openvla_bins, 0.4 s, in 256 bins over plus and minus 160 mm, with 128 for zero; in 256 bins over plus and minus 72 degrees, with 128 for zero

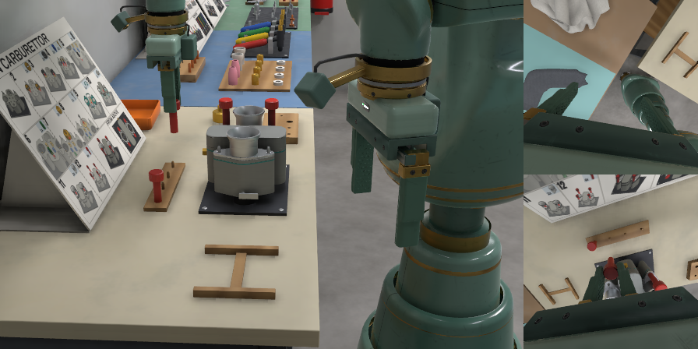R -152 -123 1163, 1 91 41, 10 -41 91, 24. L 122 31 690, 1 92 40, -22 -39 89, 110. Base. Camera 529, -1 -92 -40

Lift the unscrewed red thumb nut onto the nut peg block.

110 161 147 128 149 137 40 128 128 128 128 128 128 255 128 128 128
